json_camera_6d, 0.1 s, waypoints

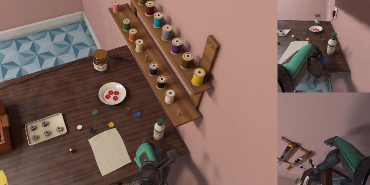R 128 335 612, -14 -76 64, 99 -8 12, 96, tips 15 -12 123, 21 106 124, 4 106 125, -13 107 122, -28 104 102. L 71 214 996, 47 15 87, 62 64 -45, 20, tips 17 -22 107, 17 -70 108, 6 -44 67, -10 -41 60, -21 -41 54. Camera 983, 1 -58 -82
{"right": {"position": [0.128, 0.335, 0.612], "rotation": [0.035, -0.650, -0.759, 0.989, -0.084, 0.118], "gripper": 0.096, "thumb": [0.015, -0.012, 0.123], "index": [0.021, 0.106, 0.124], "middle": [0.004, 0.106, 0.125], "ring": [-0.013, 0.107, 0.122], "little": [-0.028, 0.104, 0.102]}, "left": {"position": [0.071, 0.214, 0.996], "rotation": [0.623, -0.753, -0.210, 0.621, 0.640, -0.452], "gripper": 0.020, "thumb": [0.017, -0.022, 0.107], "index": [0.017, -0.070, 0.108], "middle": [0.006, -0.044, 0.067], "ring": [-0.010, -0.041, 0.060], "little": [-0.021, -0.041, 0.054]}}

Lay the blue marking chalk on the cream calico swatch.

{"right": {"position": [0.129, 0.334, 0.612], "rotation": [0.036, -0.650, -0.759, 0.989, -0.083, 0.119], "gripper": 0.096, "thumb": [0.015, -0.012, 0.123], "index": [0.021, 0.106, 0.124], "middle": [0.004, 0.106, 0.125], "ring": [-0.013, 0.107, 0.122], "little": [-0.028, 0.104, 0.102]}, "left": {"position": [0.071, 0.214, 0.997], "rotation": [0.624, -0.754, -0.208, 0.623, 0.640, -0.450], "gripper": 0.005, "thumb": [0.017, -0.025, 0.106], "index": [0.018, -0.064, 0.106], "middle": [0.006, -0.044, 0.067], "ring": [-0.010, -0.041, 0.060], "little": [-0.021, -0.041, 0.053]}}
